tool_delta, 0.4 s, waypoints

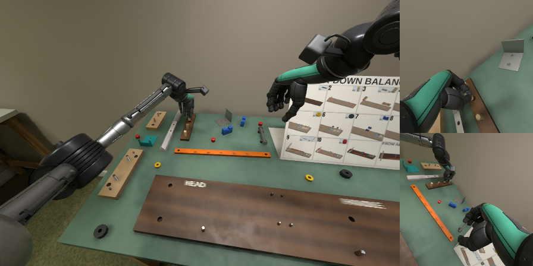R 208 214 324, 0 100 0, -29 0 96, 33, tips 15 23 125, 21 71 125, 4 71 125, -12 71 122, -28 74 109. L -56 385 569, 0 100 0, -19 0 -98, 0, tips 16 -44 123, 21 -52 124, 2 -59 126, -12 -51 122, -27 -52 109. Base. Head 8 33. Camera 437, -1 66 75, 100 2 0

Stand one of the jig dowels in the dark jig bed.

R500500500500500500499t500500500i501500501m500500500r500500500l500500500 L500500471t499485493i500509496m502516491r500501500l500500500 B500500500
